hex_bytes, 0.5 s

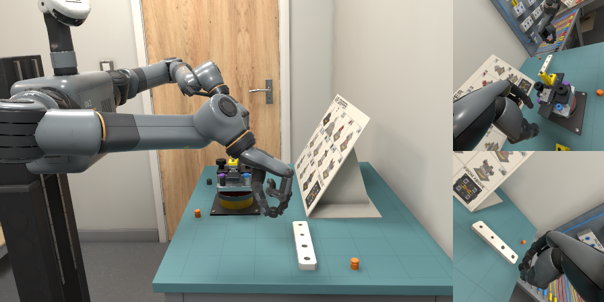R 78 337 708, -1 98 -18, 100 0 -8, 3, tips 17 33 123, 25 59 125, 6 45 64, -14 43 56. L 5 292 1110, 1 100 -1, -75 1 66, 17, tips 17 -23 123, 26 -70 125, 6 -44 75, -13 -40 67. Base. Camera 467, -2 28 96, 100 6 0

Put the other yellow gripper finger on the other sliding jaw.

800800800800800800FFF8008008008008008008008008008008008007AF9E6AEA7EC7F6C13D11800800800800800800800800800800800800800800800
